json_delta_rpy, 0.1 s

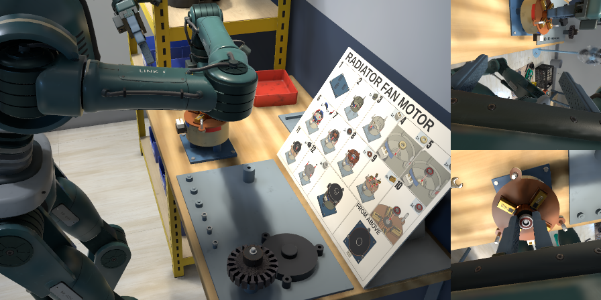R 395 31 119, 0 0 -100, -1 -100 0, 21. L 289 247 178, 19 -79 -59, -24 -62 75, 110. Base. Camera 139 -965 711, 24 78 -57, 96 -29 1

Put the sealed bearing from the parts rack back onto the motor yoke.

{"right": {"position": {"x": -0.2, "y": -0.1, "z": -0.3}, "grip": 0.08}}
